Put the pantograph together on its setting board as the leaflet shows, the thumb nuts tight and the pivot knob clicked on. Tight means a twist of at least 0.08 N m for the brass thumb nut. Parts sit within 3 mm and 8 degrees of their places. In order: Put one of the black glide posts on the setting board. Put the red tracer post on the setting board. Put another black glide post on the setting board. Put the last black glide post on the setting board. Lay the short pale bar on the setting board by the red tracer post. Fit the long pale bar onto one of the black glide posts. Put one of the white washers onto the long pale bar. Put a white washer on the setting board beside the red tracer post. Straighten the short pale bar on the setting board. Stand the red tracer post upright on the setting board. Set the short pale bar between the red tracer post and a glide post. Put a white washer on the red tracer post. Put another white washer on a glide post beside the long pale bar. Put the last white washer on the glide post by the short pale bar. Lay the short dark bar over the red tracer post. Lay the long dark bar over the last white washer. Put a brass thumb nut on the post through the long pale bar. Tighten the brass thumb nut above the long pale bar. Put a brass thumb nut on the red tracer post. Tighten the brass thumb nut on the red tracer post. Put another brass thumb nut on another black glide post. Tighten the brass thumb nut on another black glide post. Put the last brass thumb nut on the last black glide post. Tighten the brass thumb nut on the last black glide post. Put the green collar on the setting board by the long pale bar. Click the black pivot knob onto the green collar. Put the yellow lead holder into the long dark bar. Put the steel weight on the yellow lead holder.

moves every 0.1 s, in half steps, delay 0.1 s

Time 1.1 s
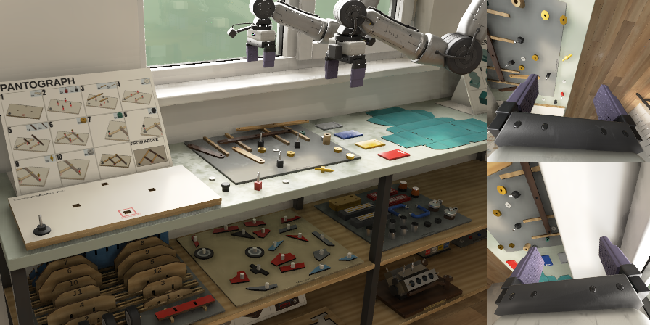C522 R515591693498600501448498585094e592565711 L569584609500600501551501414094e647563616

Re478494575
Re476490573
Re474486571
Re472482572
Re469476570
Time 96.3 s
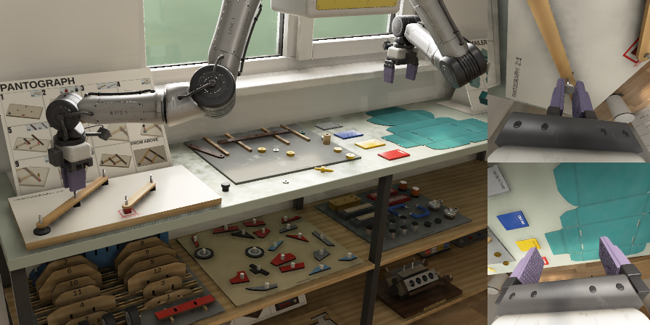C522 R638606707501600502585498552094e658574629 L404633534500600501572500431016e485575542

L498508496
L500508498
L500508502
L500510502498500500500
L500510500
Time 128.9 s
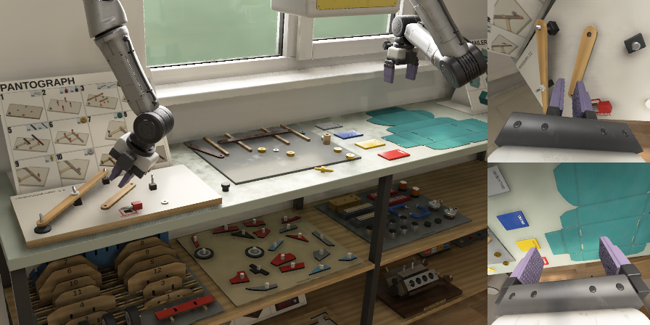C522 R638606707501600502585498552094e658574628 L427630544447583517580555476017e425514547

L494454497500490496500
L489456493501478492505
L481466490503464488500
L474480487502450482500
L468492485503438475500
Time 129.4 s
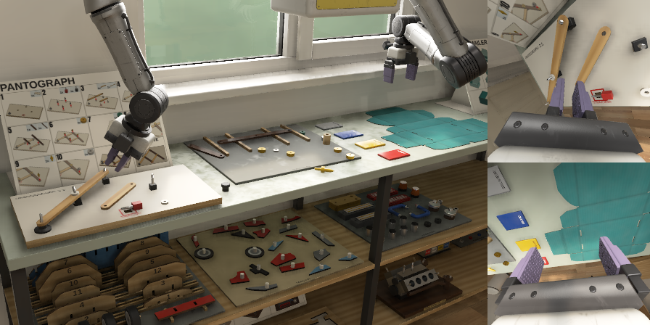C522 R638606707501600502585498552094e658574628 L425620542451587507586550493022e426500543

L464500484505432473500
L462504484505430473500
L464504486507430475500
L466510488512428477500
L468516487514432478500
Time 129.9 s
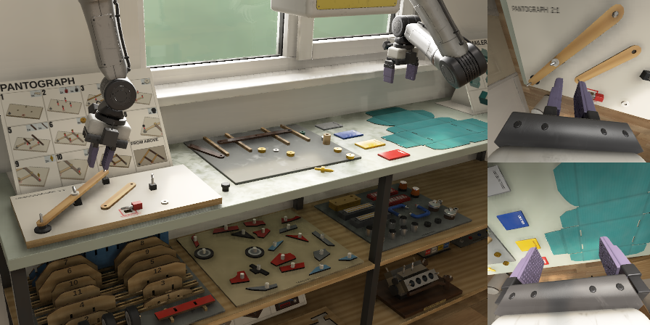C522 R638606707501600502585498552094e658574628 L416621538474596488582528550022e426494543

L477516492511454487500
L488510497505476493500
L496506498504486498500
L496504496502488498500
L494504497502490498500
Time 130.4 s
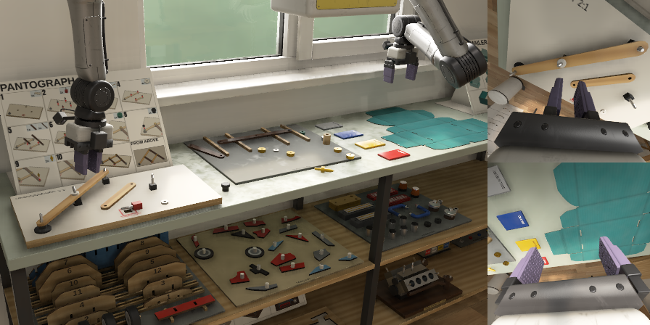C522 R638606707501600502585498552094e658574628 L412624537487599489564516575022e425496545

L494506499504490498500
L494506499504488498500
L494504499504488498500
L494504499504488498500
L494504499504490496500
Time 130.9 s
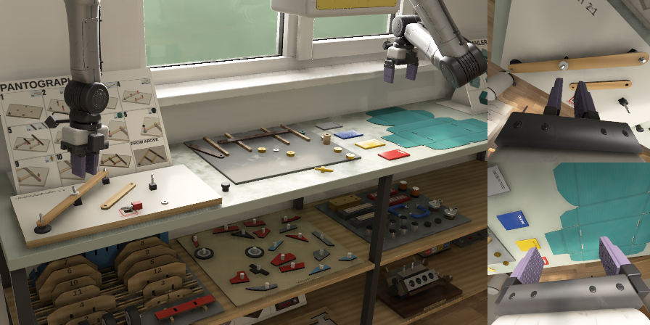C522 R638606707501600502585498552094e658574628 L410625537490599491556513582022e424498546

L494504497502490496500
L494506499502488498500
L492504499504488500500
Re500500498 L492502497504492498500e490504517
Re500500498 L494502497502492498500e488504523
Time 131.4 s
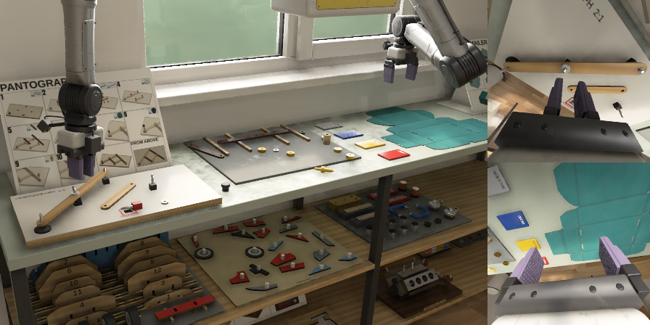C522 R638606707501600502585498552094e658574628 L409626536493600493548509587022e423499549

L496506498502492498500
L498508502504492498500
L498506500502492498500
L496504498502492498500
L496504498502492498500
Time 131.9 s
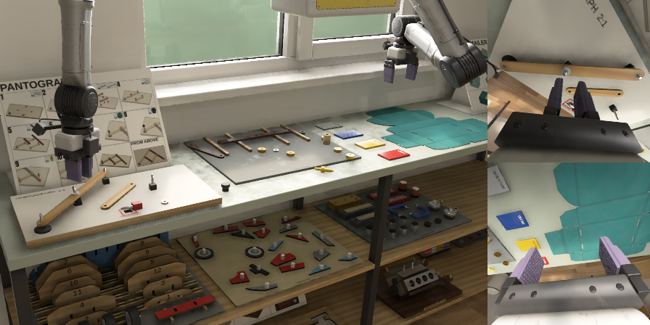C522 R638606707501600502585498552094e658574628 L408627536495600495542507591022e421501552

L498506498504492498500
L496504498502492498500
L496504498502492498500
L496504500502492498500
L496506498504490498500
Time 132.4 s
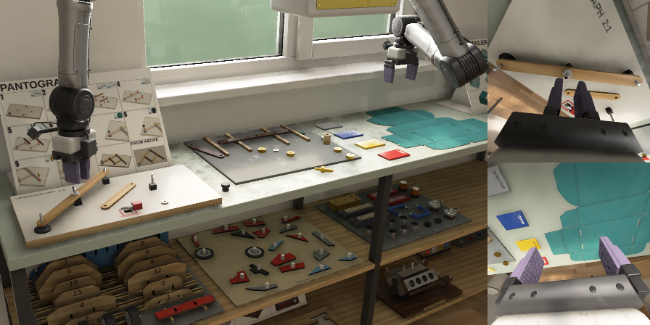C522 R638606707501600502585498552094e658574628 L407628536498600497535504594022e420503554

L492506499504488498500
L494504499504490498500
L496502500502494500500
hold
hold
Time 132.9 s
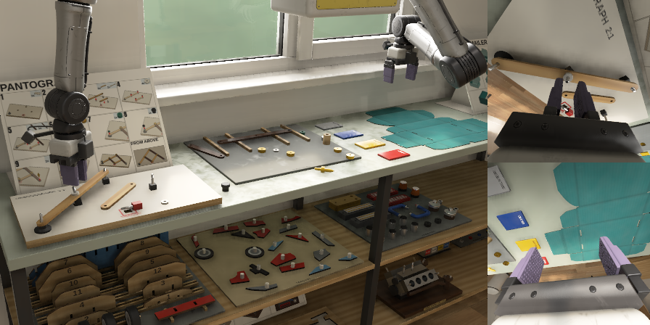C522 R638606707501600502585498552094e658574628 L405629536499600499528501596022e422504551

hold
L500502498500510500500
L500502498500520500500
L500502498500530500500e505502487
L498504498500536500500
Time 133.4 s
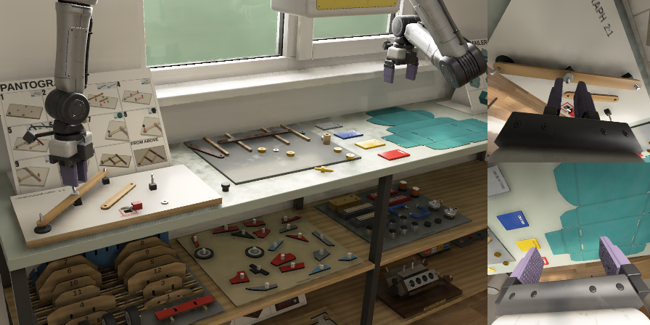C522 R638606707501600502585498552094e658574628 L405630535499600499540501592022e422504550

L496508498500538498500
L496510496500534498500
L498514498500522500500e514514480
L500518500e514518482
L500518502e511518487
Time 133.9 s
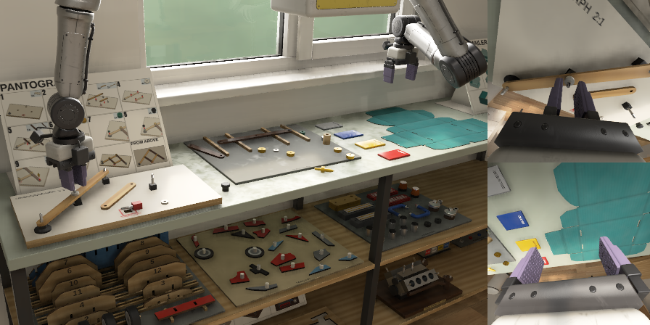C522 R638606706501600502585498552094e658575628 L405633535500600500561501579022e425508545

L498512502500500500487e509516491
L498506500e506508497
hold
hold
hold
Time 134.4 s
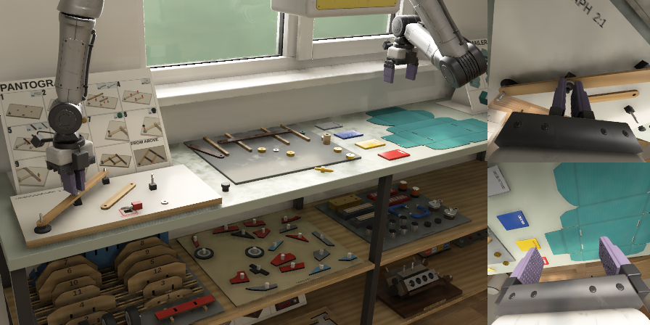C522 R638606707501600502585498552094e658574628 L405635535500600500561501579008e426510544

hold
L500500502
hold
L502500504
hold
L502500502
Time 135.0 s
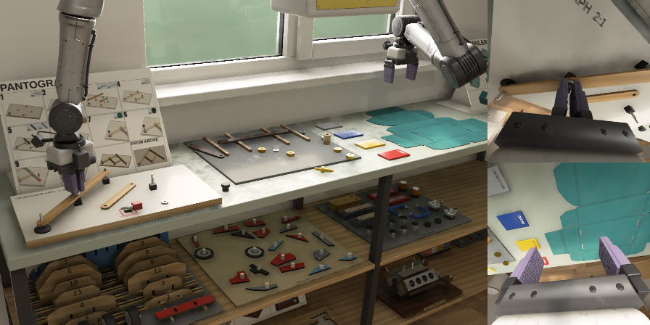C522 R638606707501600502585498552094e658574628 L405635535500600500561501579008e426509544

hold
L502500502
hold
hold
hold
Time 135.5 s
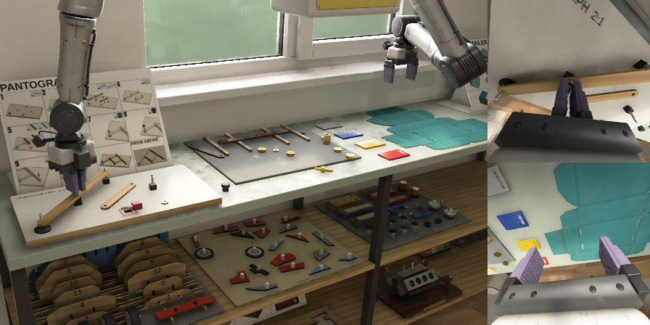C522 R638606707501600502585498552094e658574628 L405635536500600500561501579008e426509545

L500500500
hold
hold
L500500498
L500502498500500500492
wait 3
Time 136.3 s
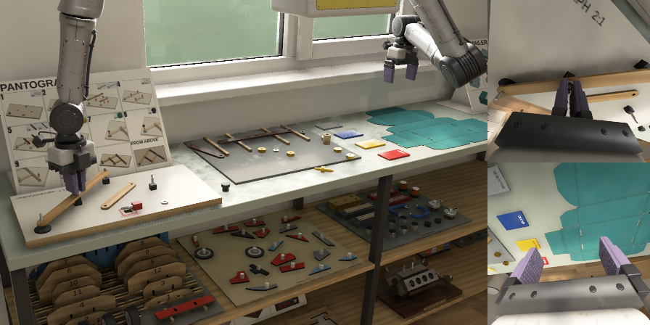C522 R638606707501600502585498552094e658574628 L405635536500600500561500580006e426510544

L498500498
hold
hold
L500498500500498500500
L500496500500494500500
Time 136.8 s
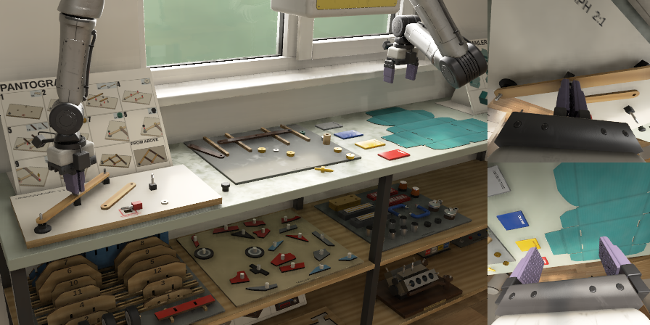C522 R638606707501600502585498552094e658574628 L405635535500600500560500580004e426510544

L500496500500492500500
L500498500500494500500
L500500500500496500500
hold
hold
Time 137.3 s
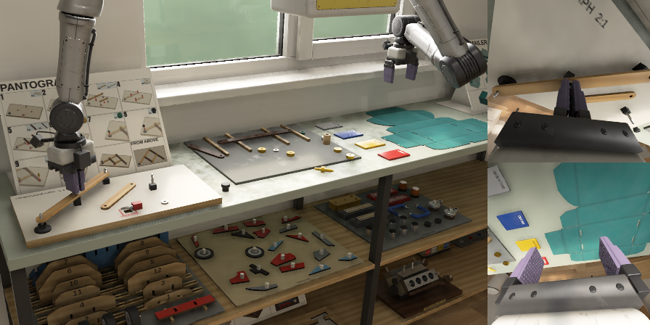C522 R638606707501600502585498552094e658574628 L405634535500600500556501583004e426509545

hold
L500498500500498500500
L500500502500496500500
L500502502
L500504502
L500506500
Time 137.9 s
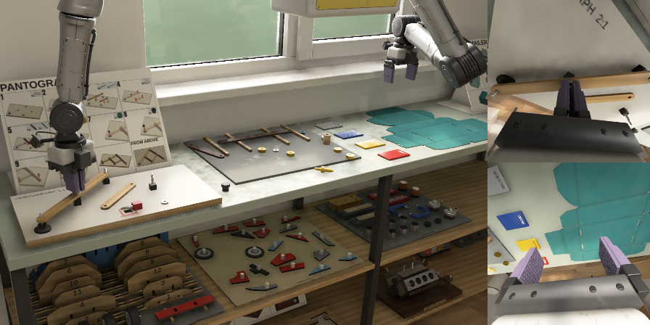C522 R638606707501600502585498552094e658574628 L405635536500600500555501583004e426510544

L500506500
L500506500
L500506500
hold
L500504500
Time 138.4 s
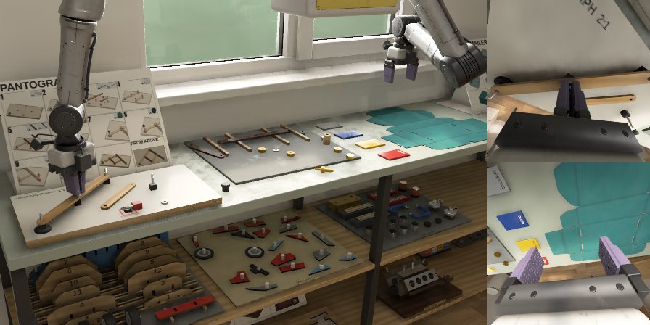C522 R638606707501600502585498552094e658574628 L405636536500600500555501584004e427511544

L500504500
L500506500
hold
L500500500
hold
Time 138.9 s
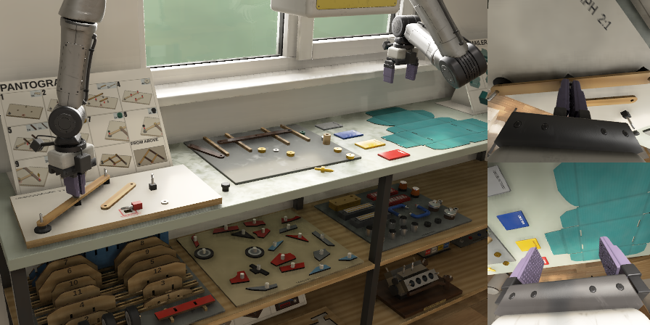C522 R638606707501600502585498552094e658574628 L405637536500600500555501583004e427512543

hold
hold
hold
hold
L500500500500500500518
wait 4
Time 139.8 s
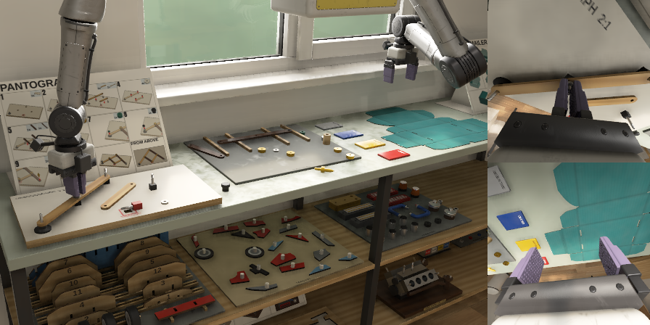C522 R638606707501600502585498552094e658574628 L405637536500600500555501583021e427512543

hold
hold
L500496500
L500492500
L500486500
L500482500
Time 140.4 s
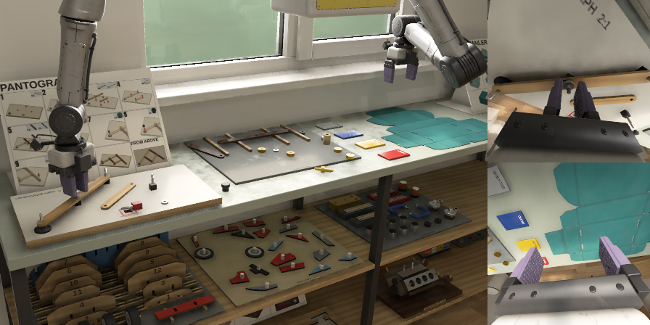C522 R638606707501600502585498552094e658574628 L405635536500600500555501584022e426510544

L500484500502504500500
L504488502504508502500
L510494499506514503500
L512496499508520503500
L512496501510522503500
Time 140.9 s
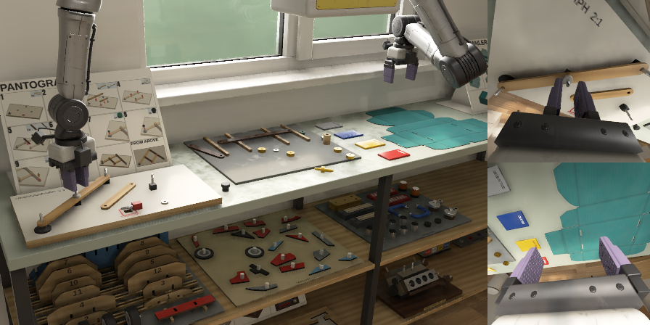C522 R638606707501600502585498552094e658574628 L406632536498600503561499579022e425507546

L514496500512528503500
L520496498519538504500
L524496495525546505500
L530496495529556505500
L536496496535566504500e516518480
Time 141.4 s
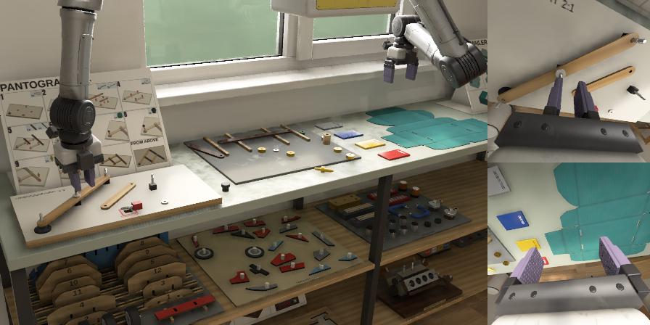C522 R638606707501600502585498552094e658574628 L411631535499598520583490555022e426508545

L540496496537570504500e520524478
L542498495539572506500e521532476
L544498497539572506500e525532473
L546498493537570504500
L541496491532564502500
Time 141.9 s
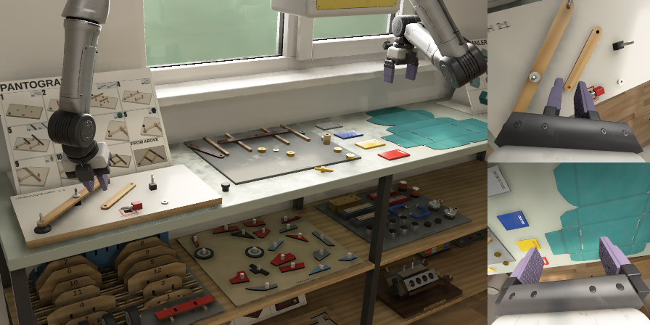C522 R638606707501600502585498552094e658574628 L421631534516587547599487490022e431515538

L534498494528554501500
L530500497526550499500e524530481
L534504494526552497500e535536472
L539508490527560493500e549550467
L539512488525560487500e553562472
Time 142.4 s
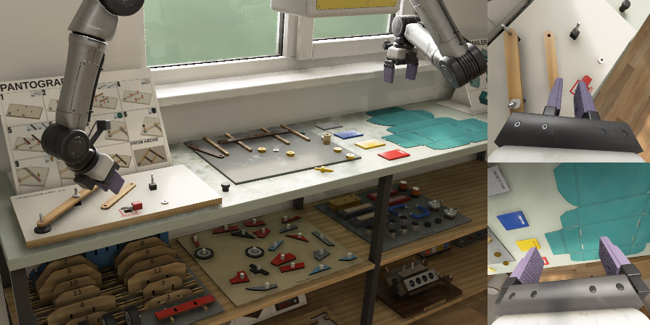C522 R638606707501600502585498552094e658574628 L430631533543573553580496440022e440525532

L535514488521556486500e551570484
L527512489513542487500e540560494
L517508492507528491500e528542497
L510506495503516494500e514524502
Le504508504
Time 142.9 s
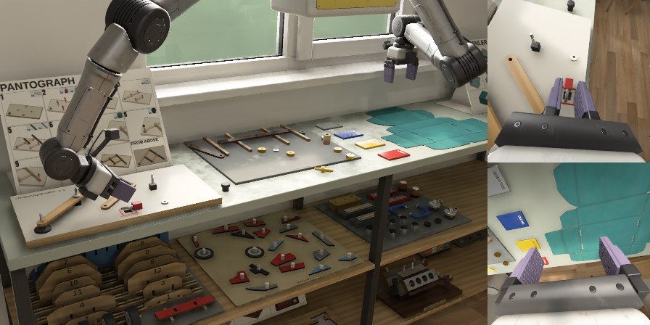C522 R638606707501600502585498552094e658574628 L437634530568560541552500414022e449538530

hold
hold
hold
L500506500
L498512502500498502500
L500522504
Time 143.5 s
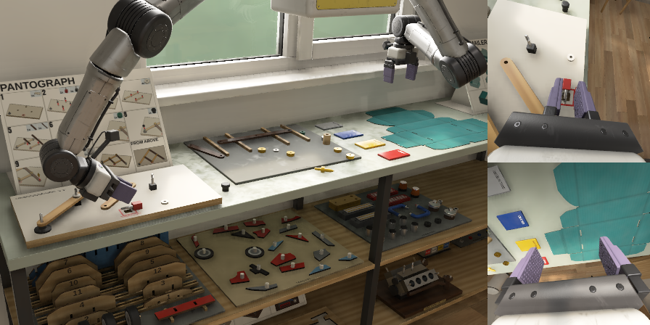C522 R638606707501600502585498552094e658574628 L438635530569560540550499414022e449539530

L500530502500498500500e520542516
L502526502e518542514
L504518502e513526509
Le504510504
hold
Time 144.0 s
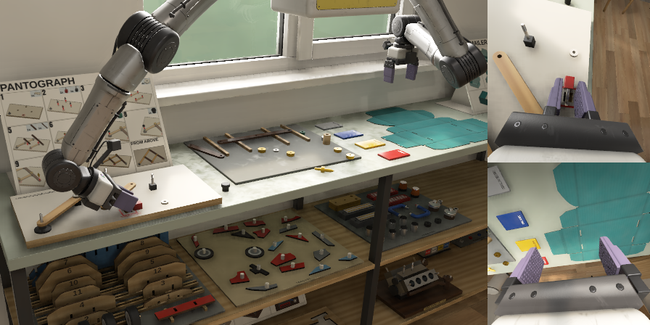C522 R638606707501600502585498552094e658574629 L438640531569560541551500414022e452547533

hold
L500502500498500500478
hold
hold
hold
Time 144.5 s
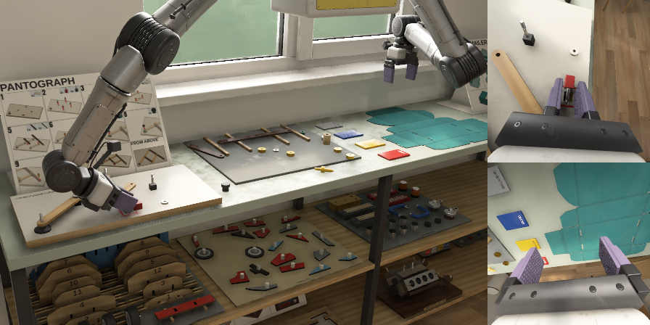C522 R638606707501600502585498552094e658574628 L438640531569560540551499414022e452547533

hold
hold
hold
hold
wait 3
Le514508496
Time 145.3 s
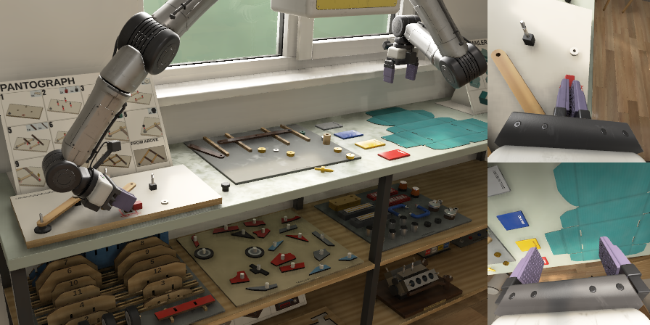C522 R638606707501600502585498552094e658574628 L438640531569560540551499414005e452547533

Le521514494
Le523516493
L500500500e522516496
Le522518498
Le522518500
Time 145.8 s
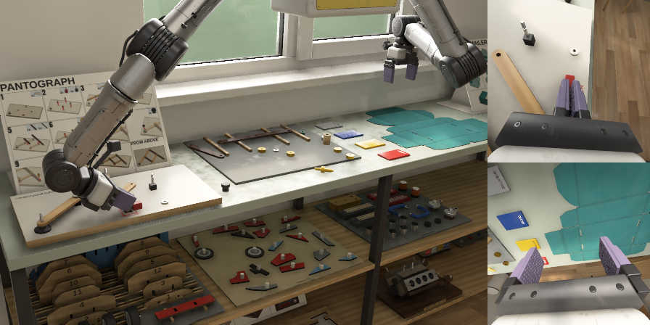C522 R638606707501600502585498552094e658574628 L438640531569560540551499414005e458551532

Le520518500
Le520520502
Le519520504
Le519520506
L500498500
